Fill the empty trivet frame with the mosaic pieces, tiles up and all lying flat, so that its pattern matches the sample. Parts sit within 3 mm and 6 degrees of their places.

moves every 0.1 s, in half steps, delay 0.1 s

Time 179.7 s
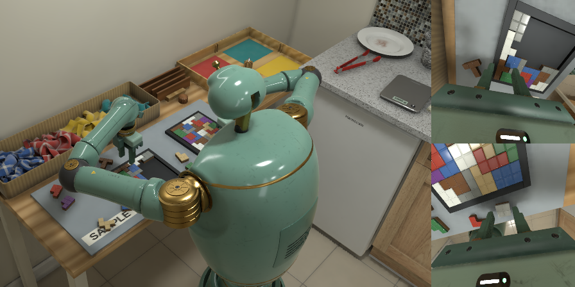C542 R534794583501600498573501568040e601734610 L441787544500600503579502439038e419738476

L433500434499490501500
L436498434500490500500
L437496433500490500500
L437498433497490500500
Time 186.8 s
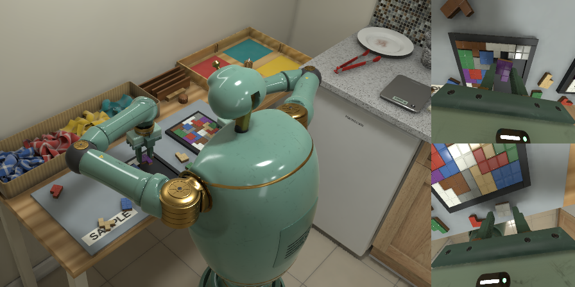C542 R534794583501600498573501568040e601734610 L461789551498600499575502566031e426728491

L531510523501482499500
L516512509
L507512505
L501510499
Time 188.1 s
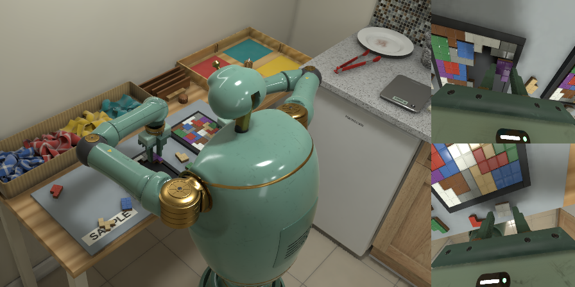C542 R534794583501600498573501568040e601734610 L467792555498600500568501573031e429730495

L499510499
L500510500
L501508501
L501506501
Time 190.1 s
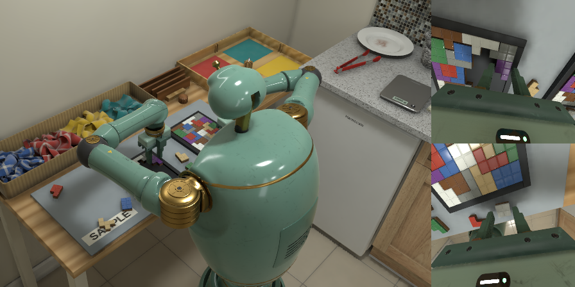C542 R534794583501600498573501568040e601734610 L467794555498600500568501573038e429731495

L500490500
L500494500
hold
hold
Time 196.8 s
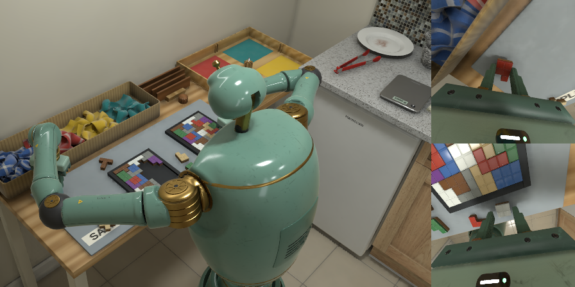C542 R534794583501600498573501568040e601733610 L389792515499600502599501483031e414740448

L527480516500524500500
L536486519500530500500
L540490521500536500500
L543494521500538500500
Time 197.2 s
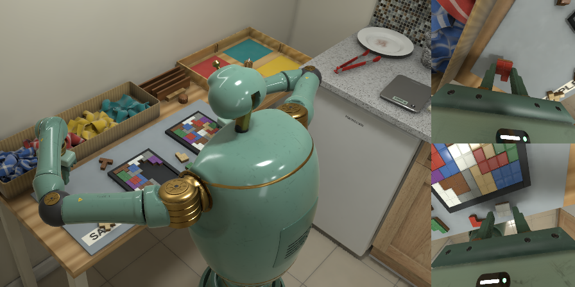C542 R534794583501600498573501568040e601733610 L394788518499600502594502467031e414739449

L544496522500538500500
L546498521499538499500
L544498519499538499500
L544500519500538500500
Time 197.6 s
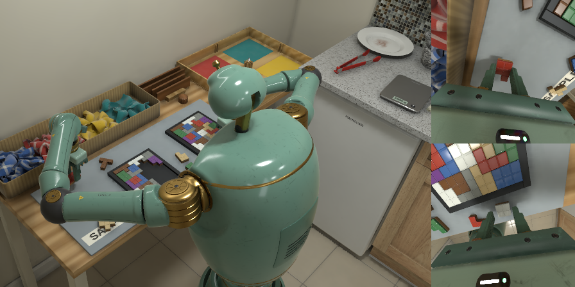C542 R534794583501600498573501568040e601733610 L403788523500600502582501442031e414740452

L543500521500538500500
L544498522500538500500
L547498522500538500500
L547498522501538499500
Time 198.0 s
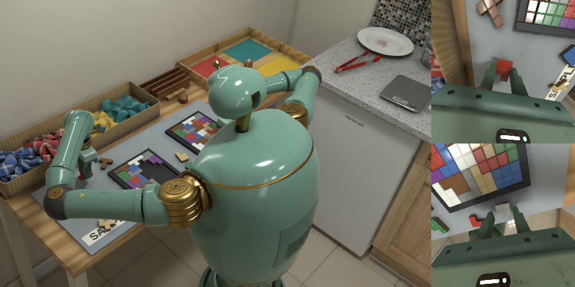C542 R534794583501600498573501568040e601733610 L411788528500600501563501422031e415741456

L544498519501538499500
L541498519500538500500
L541498519500538500500
L543498521500538500500
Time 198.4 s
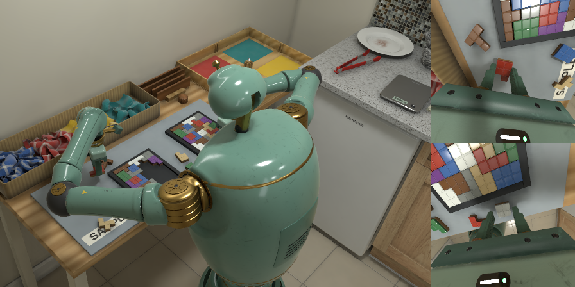C542 R534794583501600498573501568040e601733610 L421787532501600502539501408031e416742461

L544498519500538500500
L546498521500538500500
L547498522500538500500
L545500524500538500500
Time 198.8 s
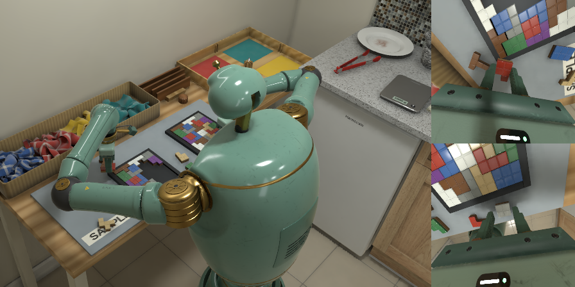C542 R534794583501600498573501568040e601733610 L430787537501600501512501401031e417744467

L544500525500538500500
L544498525501538499500e515516535
L544498522501538499500e517518533
L544500522500538500500
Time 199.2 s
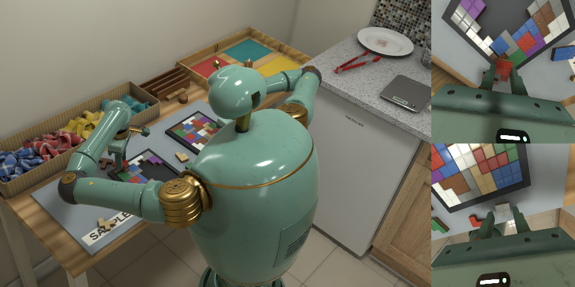C542 R534794583501600498573501568040e601733610 L440787543502600501480501402031e421747475

L544500522501538501500
L546502521500538500500
L546500521500538500500
L543502521500536500500
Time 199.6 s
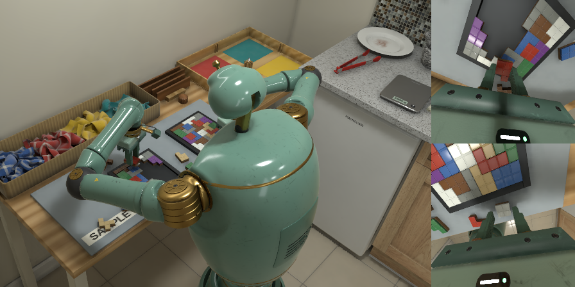C542 R534794583501600498573501568040e601733610 L449788548502600501457501410031e424748481

L539504519500532500500
L533508516501528499500
L526508511503522500500
L515510505501514501500
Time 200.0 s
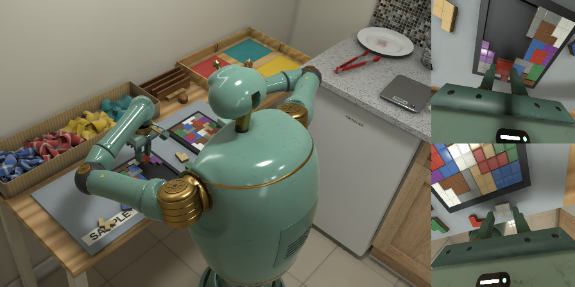C542 R534794583501600498573501568040e601733610 L457789552502600500437501422031e428750487

L507510502
L500510500500500500497
L499508499
hold
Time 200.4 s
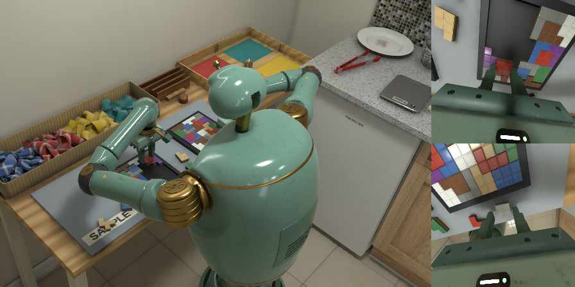C542 R534794583501600498573501568040e601733610 L459791553502600500432501426031e429753488

hold
L501500499
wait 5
L499500499
L499504496
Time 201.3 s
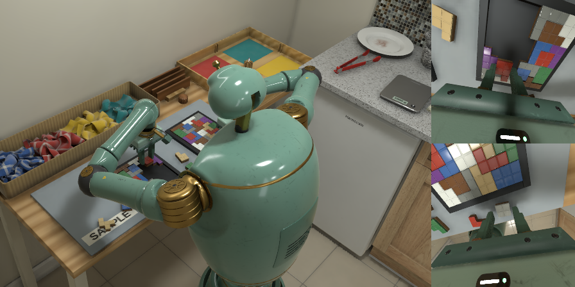C542 R534794583501600498573501568040e601733610 L459792553502600500432501426031e429753488

L499508496
L500510497
L500510500
L501508501
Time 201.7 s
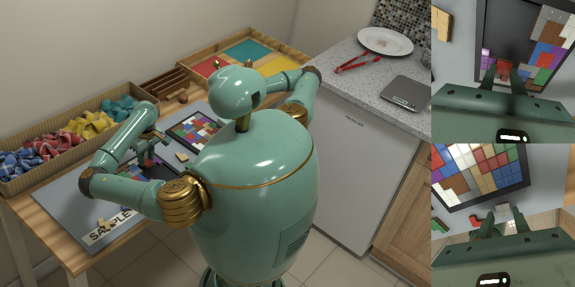C542 R534794583501600498573501568040e601733610 L459794552502600500432501426031e429754487

L501504501
L501502501
hold
hold
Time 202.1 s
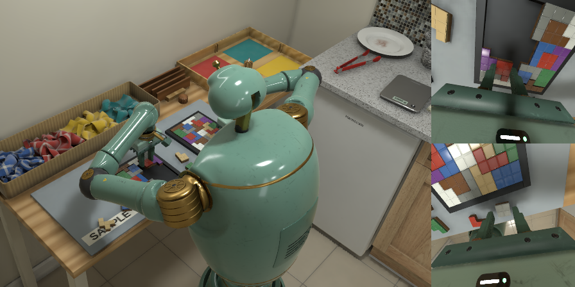C542 R534794583501600498573501568040e601733610 L459795553502600500432501426031e430755487

hold
L500498500
hold
L499500501
Le504508502
hold
L500498500500500500497
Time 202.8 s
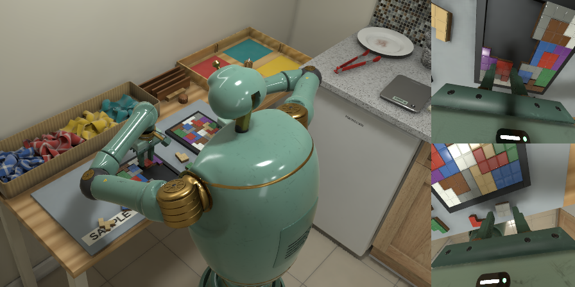C542 R534794583501600498573501568040e601733610 L459795553502600500432501426031e430756487

L500498500500500500497
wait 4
L500500500500500500514
L501500499500500500507
hold
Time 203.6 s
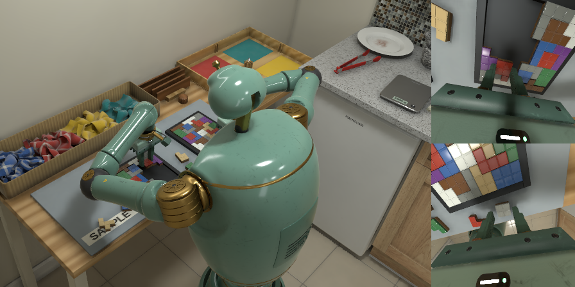C542 R534794583501600498573501568040e601733610 L459795553502600500432501426035e430756487

hold
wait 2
L500498500
L500494500
L500490500
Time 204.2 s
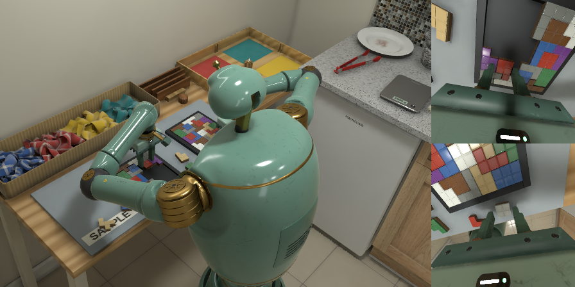C542 R534794583501600498573501568040e601733610 L459794553502600500432501426038e430756487

L500486500
L500484500
L500486500
L501488499
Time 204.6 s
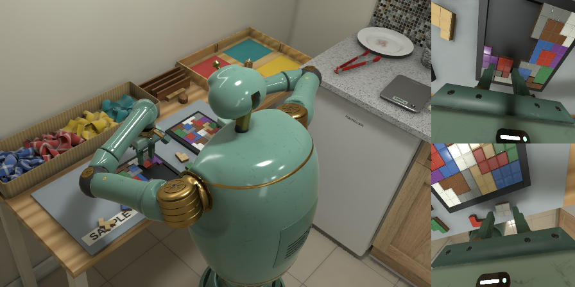C542 R534794583501600498573501568040e601733610 L458792553502600500432501426038e430754488

hold
hold
hold
L501500501500500500532
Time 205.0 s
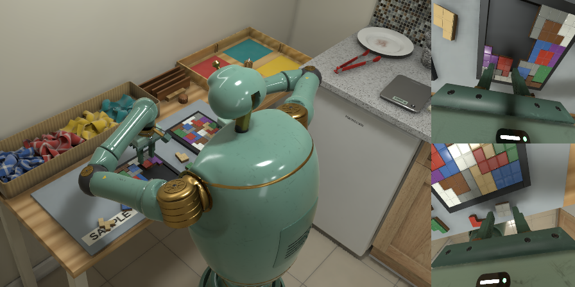C542 R534794583501600498573501568040e601733610 L459791553502600500432501426038e429753488

L505500503
L510502505
L511502506
L511502506
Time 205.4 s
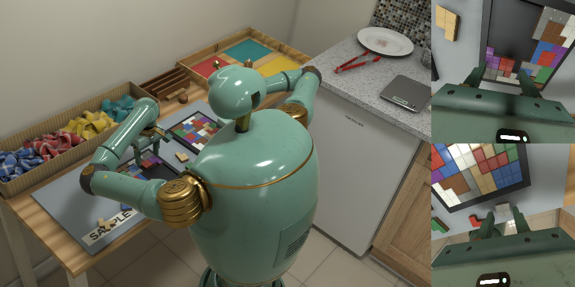C542 R534794583501600498573501568040e601733610 L460791554502600500432501426070e430753489

L510502505
L510504505
L508506500
L504508496
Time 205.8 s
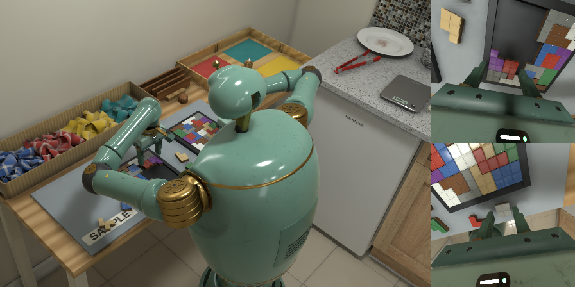C542 R534794583501600498573501568040e601733610 L462792555502600500432501426070e431753490

L500508494
L500508497
L500508500
L500510500
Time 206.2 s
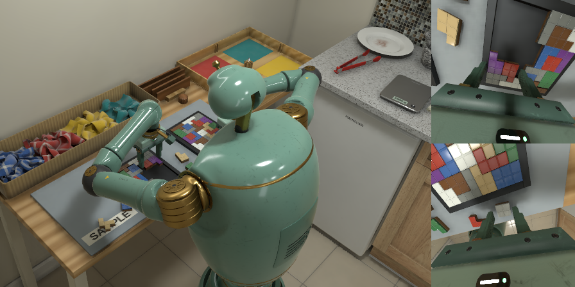C542 R534794583501600498573501568040e601733610 L462794555502600500432501426070e432755490

L499508499
hold
L501500499
hold
hold
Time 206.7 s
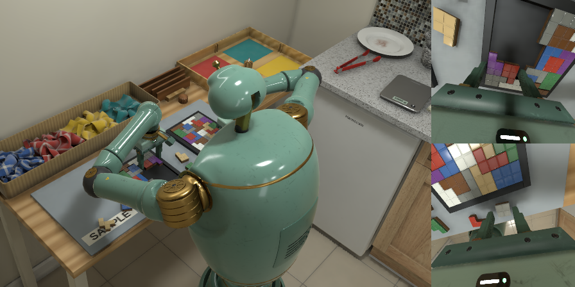C542 R534794583501600498573501568040e601733610 L462796555502600500432501426070e432756489

L500500500
hold
L501498501
L504498502
L505498503
L504500504
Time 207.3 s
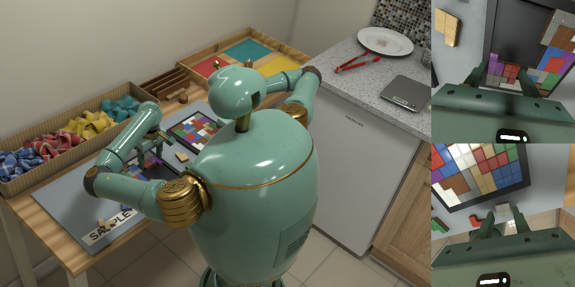C542 R534794583501600498573501568040e601733610 L462796555502600500432501426070e432756490

L501500504
L501500501
hold
L501498499
hold
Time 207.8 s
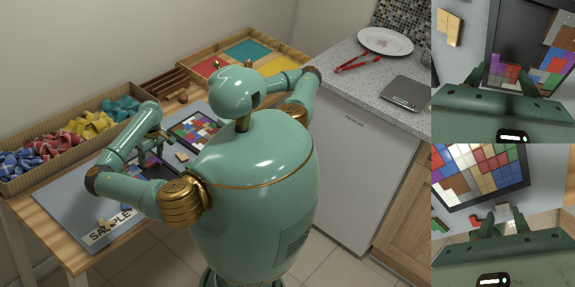C542 R534794583501600498573501568040e601733610 L463796556502600500432501426070e433756491

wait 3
L499498499
L499492499
L500486500
L501482499
L501482499
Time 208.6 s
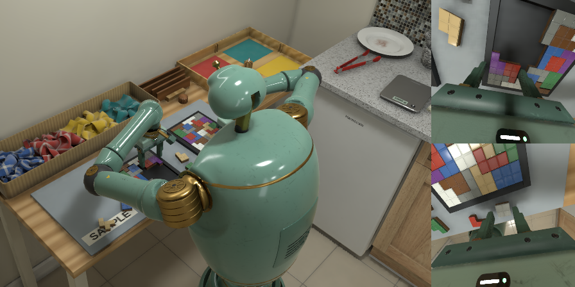C542 R534794583501600498573501568040e601733610 L463794556502600500432501426070e432755491

L500488497
hold
hold
hold
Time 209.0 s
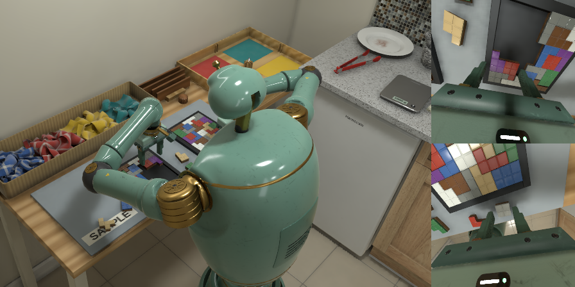C542 R534794583501600498573501568040e601733610 L463792555502600500432501426070e431753491

L486492499500494500497
L470486497500488500500
L449484494500480500497e485492481
L437488492500474500500
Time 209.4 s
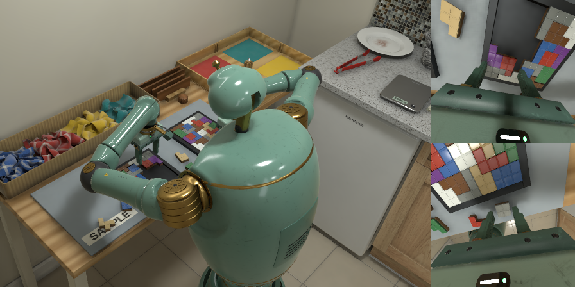C542 R534794583501600498573501568040e601733610 L458790555502600500437501423064e430752490

L421490490500468500497
L413492490500464500500
L411496491501462501497
L414502491501462501500
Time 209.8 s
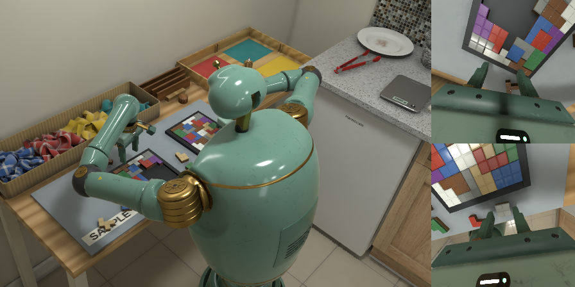C542 R534794583501600498573501568040e601733609 L439789553502600501460501408058e425749483

L421506490500466500500
L428508492500470500500
L445510493500476500500
L461510495500482503500
